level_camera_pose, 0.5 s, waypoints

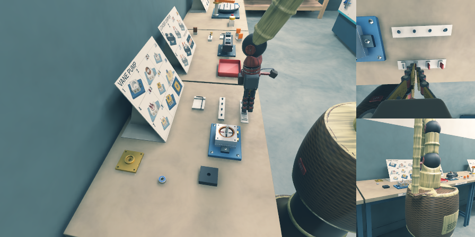R 279 571 692, 9 100 -2, 19 0 98, 3. Camera 613, -3 67 74, 100 4 0
R570643423509600498519500598003

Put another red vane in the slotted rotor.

R570641423509600498519500598000
